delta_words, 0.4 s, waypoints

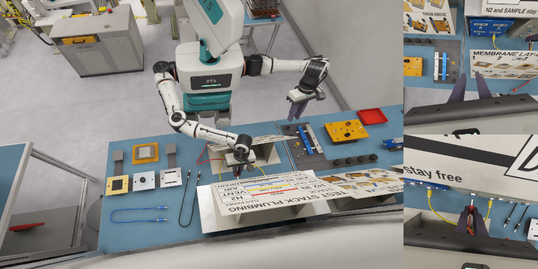R 170 924 258, 3 98 -19, -99 0 -17, 14. L 438 750 483, 7 98 -20, -94 0 -33, 28. Base. Camera 1060, -1 89 46, 100 1 0

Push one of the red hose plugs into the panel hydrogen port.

R left 1 down 6 near 1 tipaway 0 close 14 L away 1 B500500500
